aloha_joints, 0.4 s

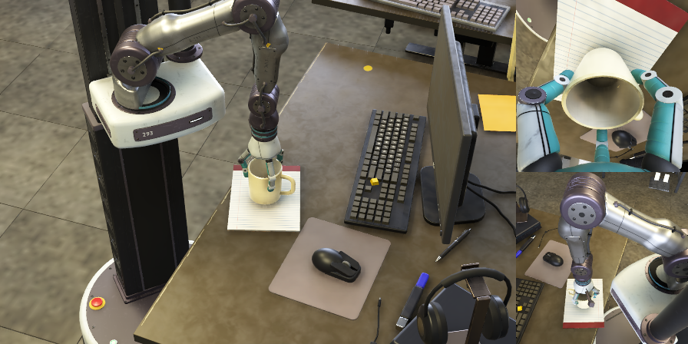R joints -56 56 130 -5 4, 212 230 75, 0 0 -100, 61 79 0, 73, tips 0 -43 123, 38 22 123, -37 21 123. Torso joints 682. Camera 1496 -372 1350, -68 31 -67, 43 90 -2
[-0.983, 0.970, 2.260, -0.089, 0.071, 0.61, 0.000, -0.043, 0.123, 0.038, 0.022, 0.123, -0.037, 0.021, 0.123, 0.682]

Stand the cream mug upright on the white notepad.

[-0.985, 0.985, 2.253, -0.097, 0.073, 0.49, 0.000, -0.020, 0.118, 0.008, 0.005, 0.114, -0.006, 0.004, 0.113, 0.682]
